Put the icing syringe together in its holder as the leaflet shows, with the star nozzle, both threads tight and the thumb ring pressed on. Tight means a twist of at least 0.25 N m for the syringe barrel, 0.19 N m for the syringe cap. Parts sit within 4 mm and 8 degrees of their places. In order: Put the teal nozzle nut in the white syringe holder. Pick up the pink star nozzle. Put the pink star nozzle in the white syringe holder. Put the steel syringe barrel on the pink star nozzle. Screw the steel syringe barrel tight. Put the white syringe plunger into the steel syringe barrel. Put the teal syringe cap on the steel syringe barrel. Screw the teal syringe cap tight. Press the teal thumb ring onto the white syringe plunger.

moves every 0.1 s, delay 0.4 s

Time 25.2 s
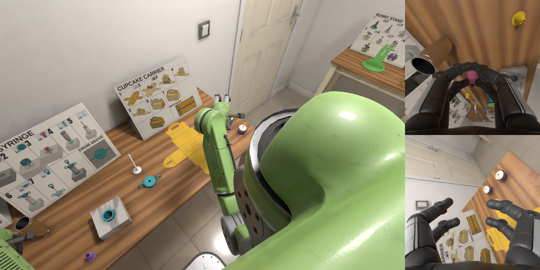C552 R522637399527552581513582444056t518459643i518530632m482530632r482469632e527639280 L347674270464593497527507404000t519504646i518492646m482488646r482513646e429639228

R456436506530481481500t500495502i500499500m500499500r500500501 L465446518481527536500
R452439498531481481500t500498496i500504502r500496502 L470443521480525536500
R448444488532481482500t500500495i500507503m500507503 L479438524479524537500e501505500
R448450480530482483500t500503497 L488436523480521536500
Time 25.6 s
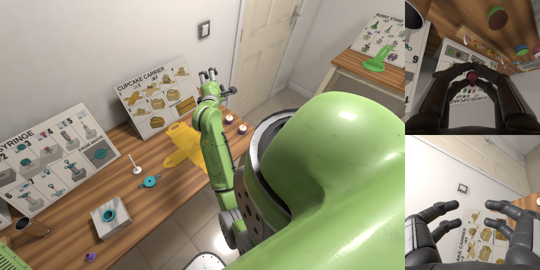C552 R511614411513515598544588480042t518470633i518528631m482528631r482472630e526640283 L326659273431572503487491401000t519504646i518492646m482488646r482513646e428639228

R458463478525486487500i500494498m500495498r500506498e499490499 L497447518484516530500
R470473479519490491500t500510496i500484493m500484493r500516493e502476493 L502459511488510523500
R476481481516492492500t500501500i500502500m500502500r500498500e503468490 L505470507490508519500e501504498
R476482481515493493500e501472495 L505471507491508518500e499506499
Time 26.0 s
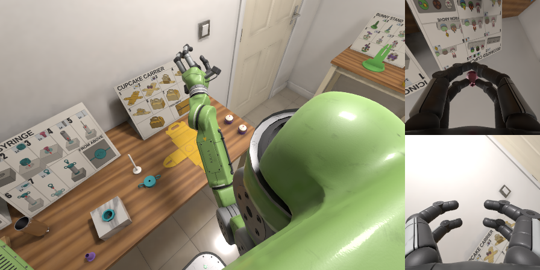C552 R487584410482470593566567535041t518470631i518527631m482527631r482473631e524640286 L312630283406529520467447422000t519504646i518492646m482488646r482513646e429638228

R470480475518491491500e499485500 L507464510489508522500e499503499
R462475462524488488500r500496501e498494503 L513453518484509530500e500500499
R463479460525487487500 L517454519484509531500e500500499
R476487471517491491500 L515468512489506522500e500500499
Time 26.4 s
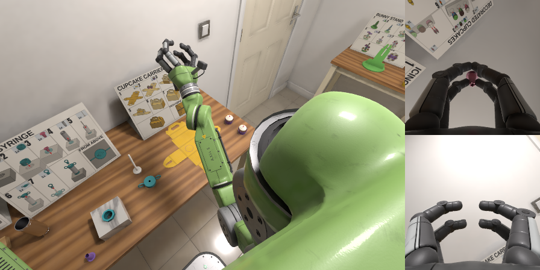C552 R474573401464450579568545559030t518475630i518521628m482521628r482478628e525632284 L312612289405503531477425438000t519504646i518492646m482488646r482513646e430639227

R489494483510495496500 L510483505495503512500e500500498
R494497488507497498500 L508490502497502508500e500500499
R495498489506497498500 L507490502497502508500e499500499
R494498490505497497500 L506490503497501507500e499499500
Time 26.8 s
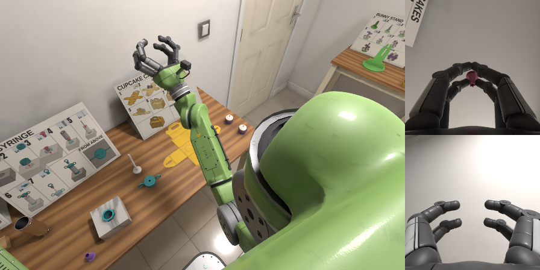C552 R459564386446436555562514577040t518472631i518528630m482528630r482472630e524628285 L317594296413477544503410457000t519504646i518492646m482488646r482513646e430640227

R493498490505497497500 L506490503497501507500e498499500
R493498490506498498500 L506491503497502507500e499499500
R494498490506498498500 L506491503497502507500e500497499
R495497489506497498500 L506490502497501507500e500495499
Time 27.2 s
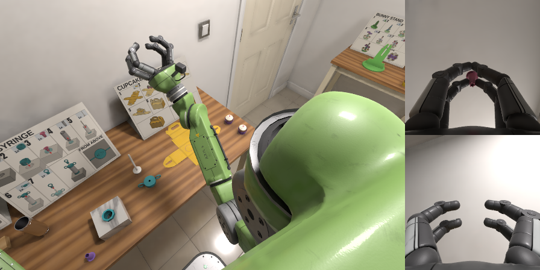C552 R455563381441434546559504581040t518472631i518528630m482528630r482472630e524628285 L320589298418469548513408462000t519504646i518492646m482488646r482513646e430640227

R495497489505497497500 L506491502497501507500e502491498
R494498489505498497500 L506492502497501507500e504482496
R492497486507497497500 L510488503496501509500e508471494
R489498477513495496500 L520480505494502516500e509470493
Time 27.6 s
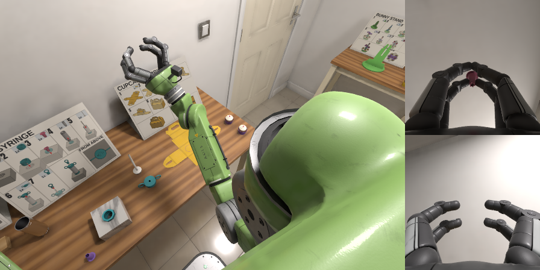C552 R452563377437432539556496583040t518472631i518528630m482528630r482472630e524629286 L322586299422463551521408466000t519504646i518492646m482488646r482513646e430640226

R485499470518493493500 L529473509492502523500
R482500465520492492500 L534473512490503527500
R480505456525490491500 L541471514489502533500e500500500
R478513445531488489500e495501510 L551468515488502540500e497503501
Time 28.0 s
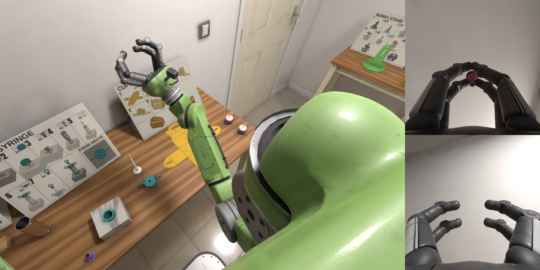C552 R449562371433432530552485584040t518472631i518528630m482528630r482472630e523629286 L325582301427458554531409471000t519504646i518492646m482488646r482513646e432633225

R480522441534487488500e494500510 L559471515488501545500e497502502
R484527441536487488500 L565476514489501547500
R489534446536487489500 L568488510491500548500
R493537451537487490500 L569496506493499549500
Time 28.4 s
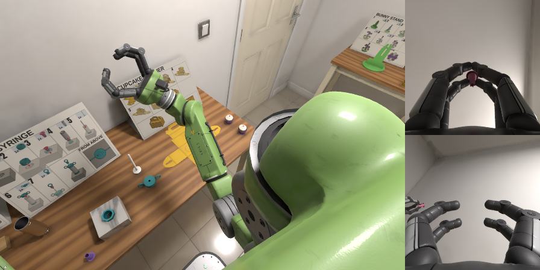C552 R440563354424435500539454580040t518472631i518528630m482528630r482472630e522628289 L341568307450441564566426483000t519504646i518492646m482488646r482513646e434627224

R497540460535488491500 L567505501496499549500
R499541469532489492500 L565511498498500550500
R501536477527490493500 L561518496499501550500m500512495
R501531483522492494500 L557525495501501550500
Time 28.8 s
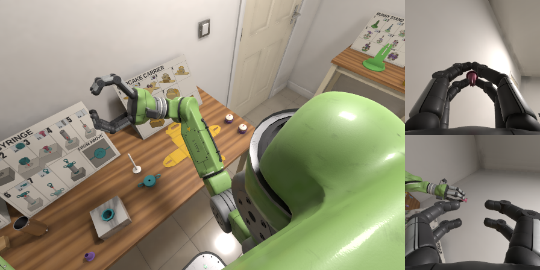C552 R434574332419455463520419556040t518472631i518528630m482528630r482472630e520629292 L366561313487433573596472491000t519504646i518492646m482488646r482513646e434628224

R501523489516494496500 L553533493503501550500
R501515493511496497500 L549538491504502550500
R501508496506498498500 L540541489505504547500
L529539488505505542500
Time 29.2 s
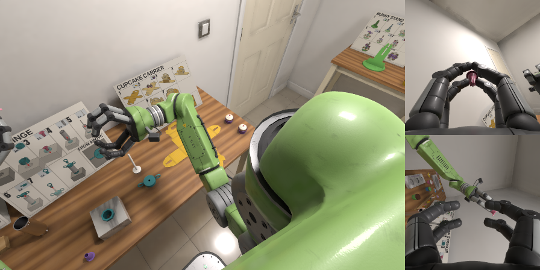C552 R434593317424488436504401513040t518472631i518528630m482528630r482472630e517629295 L398568313535446577588547493000t519504646i518492646m482488646r482513646e434630223

R501500499501500500500 L520535489505504536500
L514529491505504530500
L509521493504504521500
L506514495502503514500
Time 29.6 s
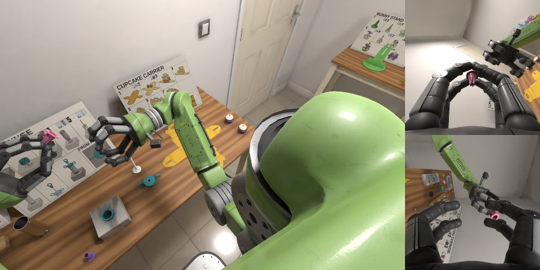C552 R434600315426500432500400500040t518472631i518528630m482528630r482472630e516629296 L417585310563475573540591496000t519504646i518492646m482488646r482513646e434632223

L504508497501502508500
hold
hold
hold
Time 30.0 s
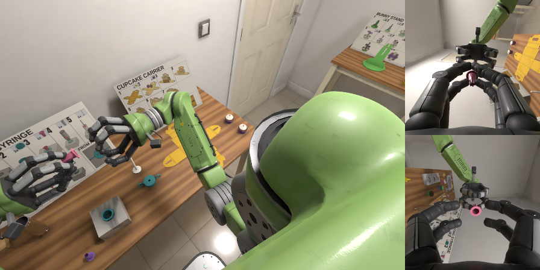C552 R434600315426500432500400500040t518472631i518528630m482528630r482472630e516629296 L422598306572496569504600501000t519504646i518492646m482488646r482513646e434633223

hold
hold
hold
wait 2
R501499498
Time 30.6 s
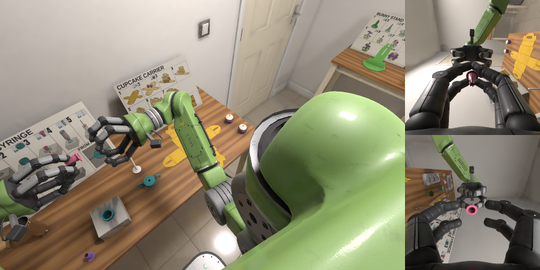C552 R434600315426500432500400500040t518472631i518528630m482528630r482472630e516629296 L423599306573500569500600501000t519504646i518492646m482488646r482513646e433632223

R502499498
R502499498
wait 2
R495500495
R489500492
R486501488
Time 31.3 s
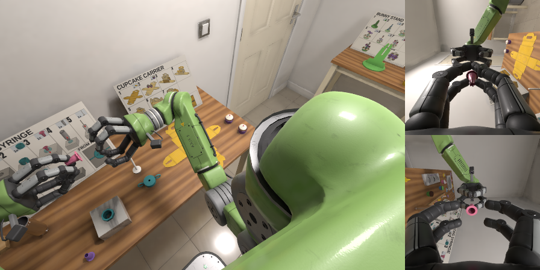C552 R434599315426500432500400500040t518472631i518528630m482528630r482472630e517629296 L423599306573500569500600501000t519504646i518492646m482488646r482513646e433632223

R486501487
R488501488
R490501491
R495500495
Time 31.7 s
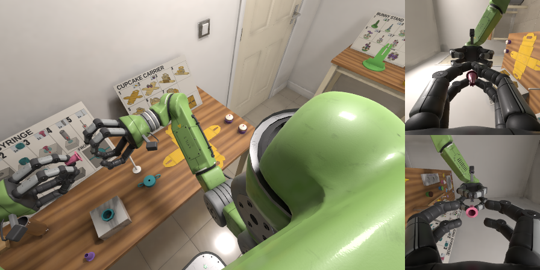C552 R432600313426500432500400500040t518472631i518528630m482528630r482472630e516629295 L423599306573500569500600501000t519504646i518492646m482488646r482513646e433632223

Rt500505499i500498500m500498500r500502500
R500499499t500511499i500492500m500492500r500508500
R499500499t500512500i500488500m500488500r500512500
Ri500488500m500488500r500512500
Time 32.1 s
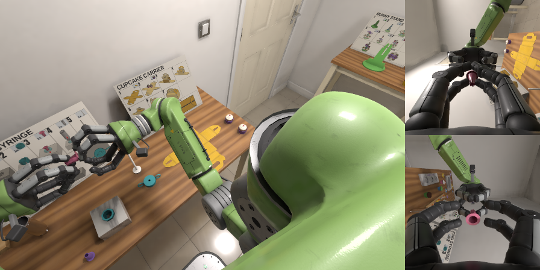C552 R426600308427500432500400500040t518472631i518528630m482528630r482472630e515629294 L423599306573500569500600501000t519504646i518492646m482488646r482513646e433632224

Rt500496500i500499499m500499499r500501499
Rt500496499i500500498m500498498r500502498
hold
Rt500503499i500496499m500495498r500505498
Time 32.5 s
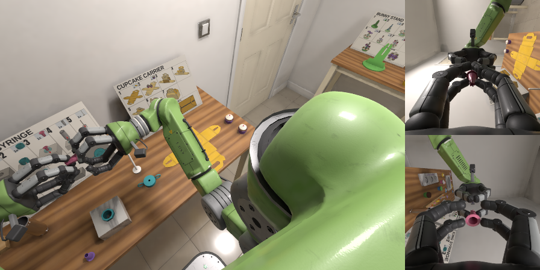C552 R425600308426500432500400500020t518484630i518519630m482520630r482480631e515629294 L423599306573500569500600501000t519504646i518492646m482488646r482513646e433632223

hold
Rm500494499r500505499
R501500500
R502500501
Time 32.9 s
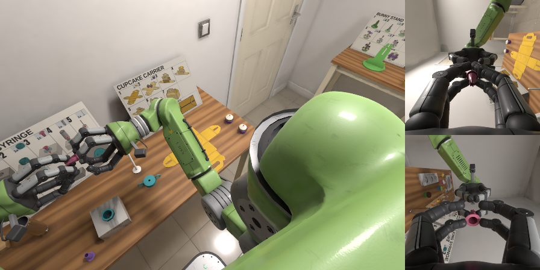C552 R425600308426500432500400500021t518481630i518518629m482520630r482481630e515629294 L423599306573500569500600501000t519504646i518492646m482488646r482513646e433632223

hold
R502500500
hold
hold
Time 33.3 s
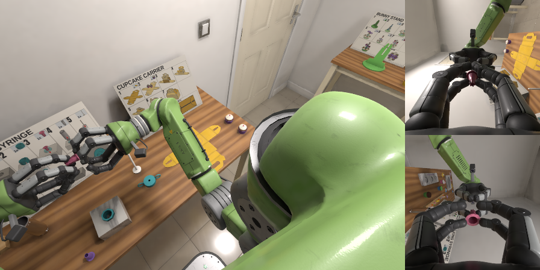C552 R426600308426500432500400500015t518483629i518514628m482519631r482482630e515629294 L423599306573500569500600501000t519504646i518492646m482488646r482513646e433632223

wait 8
Lt500497497i500507496m500508497r500492496
Lt500508500i500496499m500499499r500500499
Lt500516501i500488501m500492501r500507501
Lt500515501i500487502m500491501r500508501
Rm500495497 Li500490501
Lr500503500
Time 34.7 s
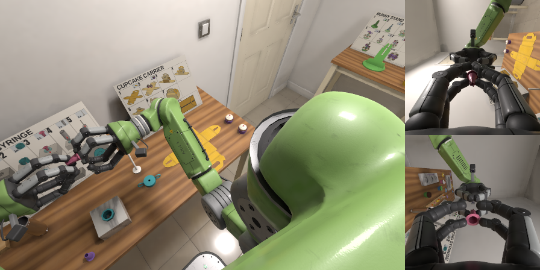C552 R426600309426500432500400500015t518483629i518514628m482519631r482482631e515629294 L423599306573500568500600501000t519505646i518492646m482488646r482513646e433632223

Lm500499500
L500500498
L496499494
L490499489
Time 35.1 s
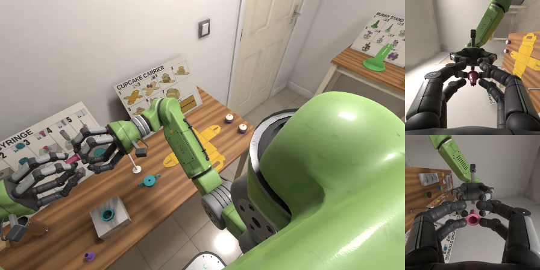C552 R426601309426500432500400500015t518484629i518514628m482519631r482482631e515629294 L423599306573500569500600501025t519520647i518480647m482480647r482521647e433632223

L482499483500500501500
R501499500 L475501478499500502500t500502500i500498500m500498500r500502500
R507499505 L468511479493499507500t500508500i500492500m500492500r500508500
R513499510 L464523485487498513500t500513500i500487500m500487500r500513500
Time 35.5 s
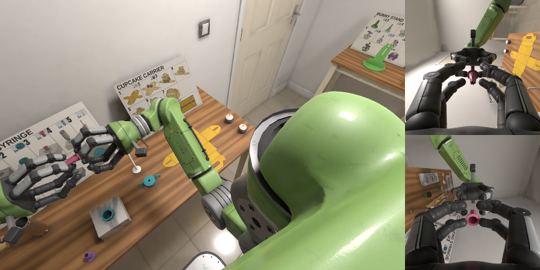C552 R426600309426500432500400500014t518484629i518514628m482519630r482482631e515629294 L422599305573500569500600501026t519521647i518479646m482479647r482521647e433632223

R512501510501499499500 L471523492487498514500t500516500i500484500m500483500r500516500
R508505506502498498500m500495498 L482516497490499510500m500488500
R505506504503498497500 L488511499493499508500
R504506503503498497500 L489510499494499507500
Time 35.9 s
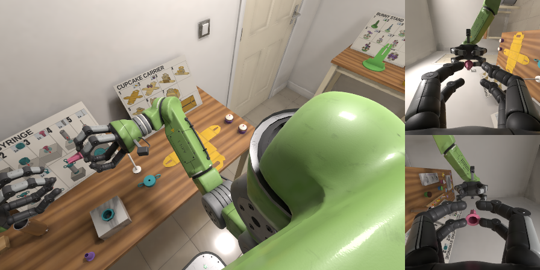C552 R428600310426500432500400500014t518484629i518514628m482519630r482482631e515629295 L410603297572509569493600495036t519526647i518474647m482475647r482526647e428631222

R504506503503498497500 L489510498494498507500e494491502
R503507502504498497500 L487510499494498507500e498480501
R503507502504498496500 L487510499494499507500e503463499
R497521499509496491500 L482518498489498511500e501457501
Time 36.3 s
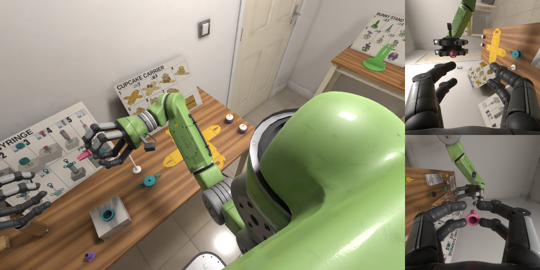C552 R431603313428504431497400497014t518484629i518514628m482519630r482482631e515629296 L402611295568527568480596482063t519539647i518461646m482461647r482539647e421627224

R490538495517492484500 L472527498482497517500e494465506
R483548491523488480500 L463535497478496521500e487476511
R479550489526488479500 L459539496477496522500e486488513
R479549489528488480500 L459540496477496522500e488494515
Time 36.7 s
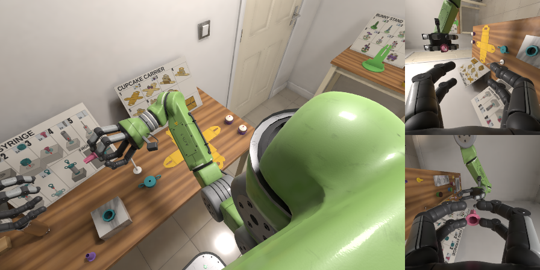C552 R431608315430512429492401491014t518484629i518514628m482519630r482482631e514628298 L396618295564540566471592473063t519540647i518461646m482460647r482539647e421620224

R481549489529488481500 L460539496477496522500e492495517
R482548489529488482500e472490491 L462538497476496522500e492501520
R483548488529489484500 L463539498476496522500
R483549489530489486500e476496482 L464537498477496521500
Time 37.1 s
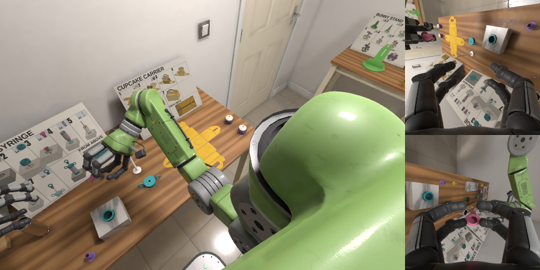C552 R425629311451552430471414457014t518484629i518514628m482519630r482482631e506624302 L379634293545573551450568446063t519540647i518460646m482460647r482540647e417608227

R482551491531488487500 L466535498479496520500
R484550491530489489500 L472528498483497516500
R485546489528490492500 L482519499489498512500
R489538490523492495500 L491510499494499507500
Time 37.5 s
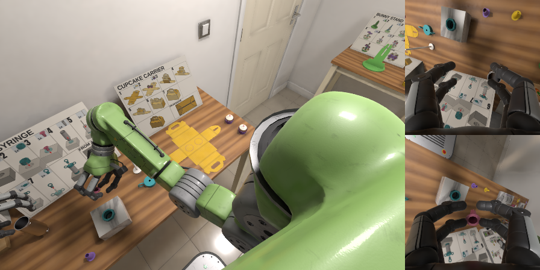C552 R418651308479585452464448423014t518484629i518514628m482519630r482482631e494621299 L362651291519595523439530427063t519540647i518460646m482460647r482540647e413608235

R493525492516494497500 L498503499498499504500
R498513496509497499500
hold
hold
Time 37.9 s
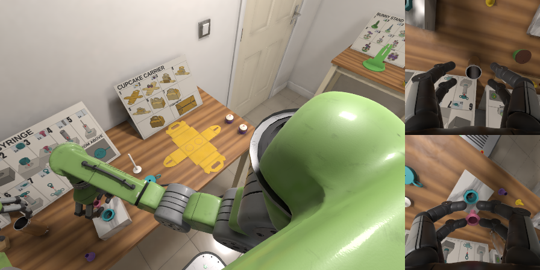C552 R412671305499599489473489404014t518484629i518514628m482519630r482482631e486624290 L352662289501600502438502422063t519540647i518460646m482460647r482540647e411612242

hold
R501500500 L501499501
hold
hold
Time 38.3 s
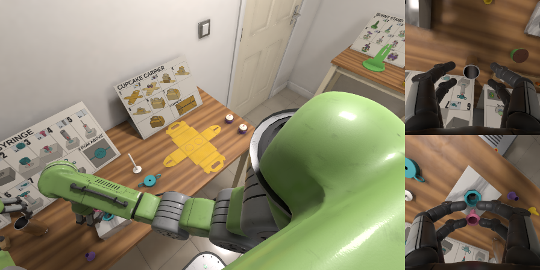C552 R410676305501600500477500403014t518484629i518514628m482519630r482482631e483627286 L351662289499600501438500421063t519540647i518460646m482460647r482540647e411613243

hold
hold
hold
L502499500
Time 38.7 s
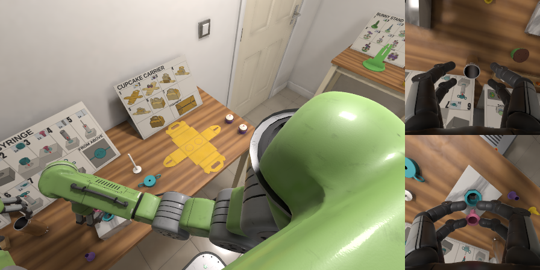C552 R410676305501600500477500403014t518484629i518514628m482519630r482482631e484627286 L351662289499600501438500421063t519540647i518460646m482460647r482540647e411613243

R502500501 L503499501
hold
hold
hold
hold
